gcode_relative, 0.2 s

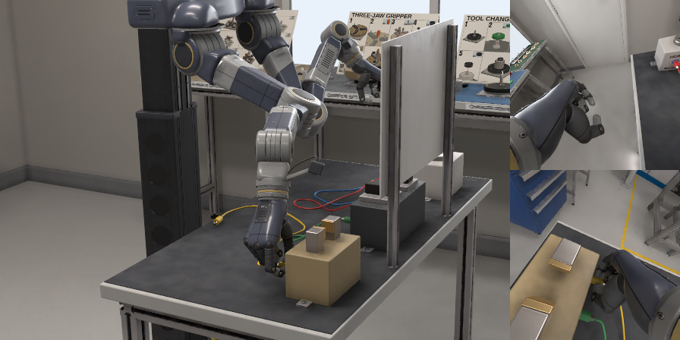R 440 -663 887, 29 17 -94, -24 -94 -24, 0, tips 11 36 105, 18 57 108, 6 45 63, -10 44 55, -22 42 51. L 398 306 1003, 8 -25 -97, -95 -31 0, 10, tips 17 -29 107, 18 -65 108, 6 -43 74, -10 -40 66, -21 -39 59. Base. Camera 907 -2071 1519, -34 90 -28, 94 34 -3

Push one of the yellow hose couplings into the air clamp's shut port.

T1 G91 G1 X2.0 Y-0.3 Z0.2 A0.0 B0.0 C0.0 S0.0
T2 G91 G1 X0.0 Y0.0 Z0.0 A0.0 B0.0 C0.0 S10.3
M100 (base) 0.1 0.0 0.0
